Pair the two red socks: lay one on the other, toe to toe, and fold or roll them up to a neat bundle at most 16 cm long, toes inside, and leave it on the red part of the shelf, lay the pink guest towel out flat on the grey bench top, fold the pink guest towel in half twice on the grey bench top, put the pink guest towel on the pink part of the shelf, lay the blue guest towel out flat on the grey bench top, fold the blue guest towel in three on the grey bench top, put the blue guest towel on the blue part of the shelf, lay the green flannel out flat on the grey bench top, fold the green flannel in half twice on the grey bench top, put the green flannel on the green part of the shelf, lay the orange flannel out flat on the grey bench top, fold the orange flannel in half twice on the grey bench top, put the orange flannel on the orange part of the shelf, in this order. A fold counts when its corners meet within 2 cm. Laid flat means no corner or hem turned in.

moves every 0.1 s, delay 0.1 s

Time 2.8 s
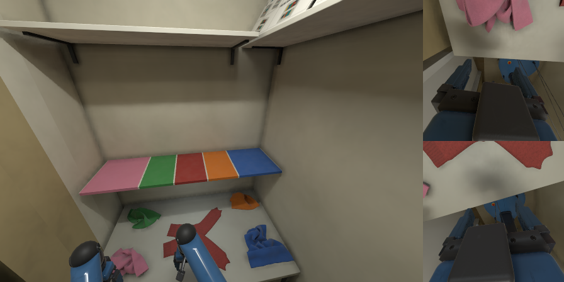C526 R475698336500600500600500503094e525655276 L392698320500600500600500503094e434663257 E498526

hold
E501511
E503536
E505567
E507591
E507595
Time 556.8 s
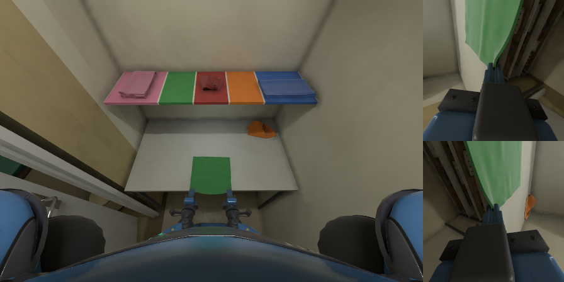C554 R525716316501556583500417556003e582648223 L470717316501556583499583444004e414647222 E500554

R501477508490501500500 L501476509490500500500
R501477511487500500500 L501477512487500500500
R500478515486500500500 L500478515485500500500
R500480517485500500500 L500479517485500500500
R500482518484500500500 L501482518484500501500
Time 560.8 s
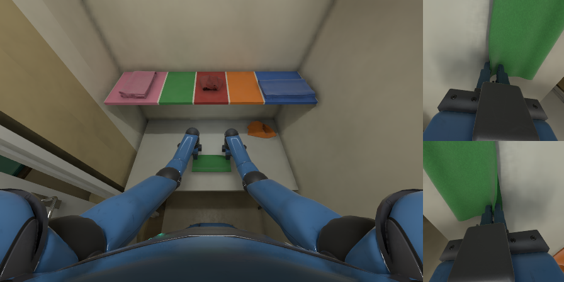C554 R527717371500600492503508600023e542639299 L472718373500600492496492400031e456636303 E500554

R500498507505500499500 L500498506505500500500
R500496507505500499500 L500496507506500500500
R500491507505500500500 L501491507505500499500
R500487507505500500504 L501487507505500499503
R500484502505500500500 L500483502505500500500
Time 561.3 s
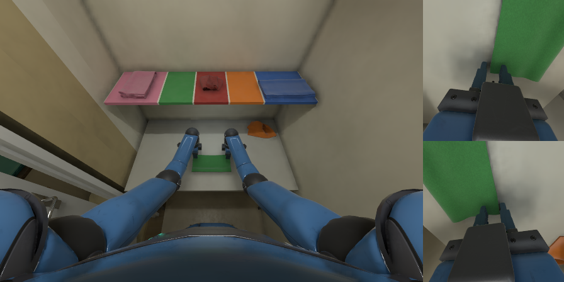C554 R527714375500600502503498600030e542641297 L472715377501600501496501400030e455639300 E500554

R500482496505500500505 L500481496505499500509
R501484493504500500500 L501485494503493500500
R502487493503501500500 L502491493501487499506
R505490493503501500500 L503495494501484499500
R508492493503501500500 L504496495501483499506
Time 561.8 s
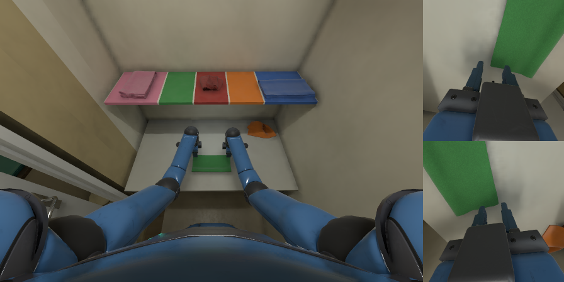C554 R527706373500600510504490599035e544646288 L472707375501600507510507401045e455643293 E500554

R511492493503501500500 L505496495500483499500
R513492492503502500503 L505496495500484499505
R515494490503502500500 L506497494500484498500
R518495490503501501504 L508496494500483498506
R520495490503501501500 L509497493500483499500
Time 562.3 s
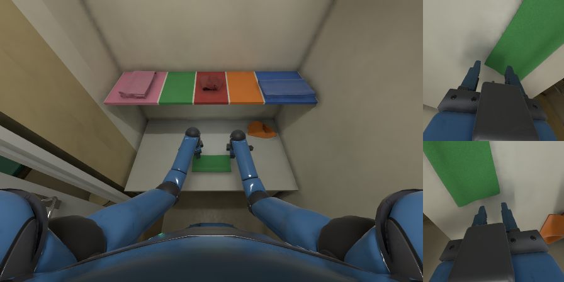C554 R534702368500599515507485599039e547650279 L475706372501600508541507409062e455645290 E500554

R522496489502501500500 L509498493500484499505
R523498490502501500500 L509499494500484499500
R521498491502501500500 L510500495500485499503
R518499492502501500504 L509500496500489499500
R514500494 L506499496501492499500
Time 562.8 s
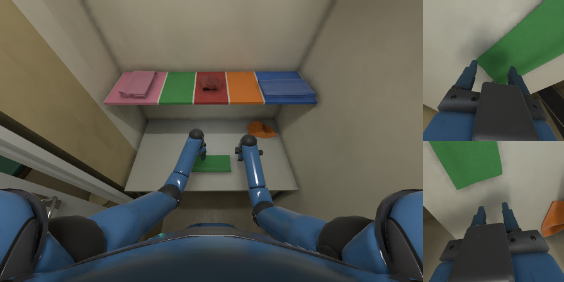C554 R546700363500598520509480598043e551653271 L480705369500600508566506425070e457646288 E500554

R508500497501500499497 L503499498
L501500499500499500500
hold
R500500500500501500507
hold
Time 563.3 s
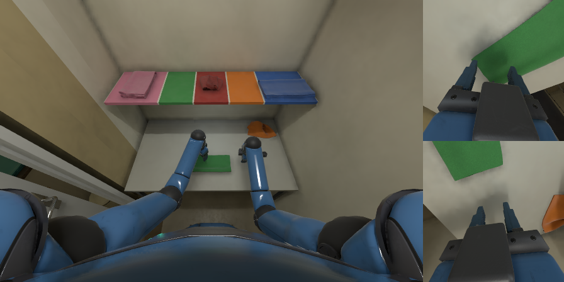C554 R549700362501598521509479597040e551653270 L482705368500600509570506429070e457646287 E500554

hold
L501500503500497499505
L501500507500493499500
L501501510500489499500
L502502512500487499510
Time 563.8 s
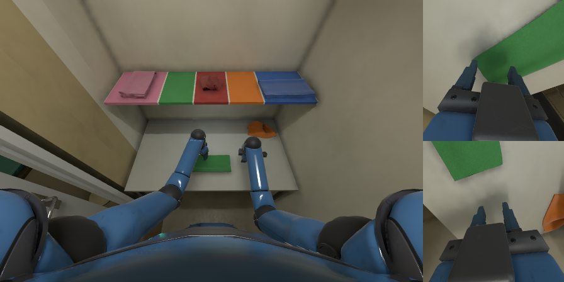C554 R549700362501598521510479597040e551653270 L482705370500600509575506434070e458645290 E500554

L502502513501485499500
L502503513501484498504
L502503512501483498500
L502504512501483498505
L502505511501483498500
